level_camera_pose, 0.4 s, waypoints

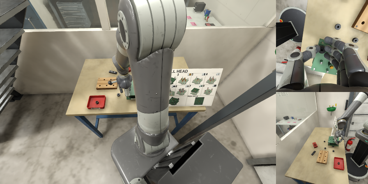R -87 661 465, -1 100 0, -30 0 95, 13, tips 0 -18 174, 30 15 176, 0 18 178, -30 19 178. Base. Head -36 55. Camera 795, 0 82 57, 100 0 0
R478665366499600500470500595013t500500500i500500500m500500500r500500500 B500500500 E500500

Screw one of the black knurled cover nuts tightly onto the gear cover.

R478663366499600500470500595027t500491502i500509502m500506500r500506500
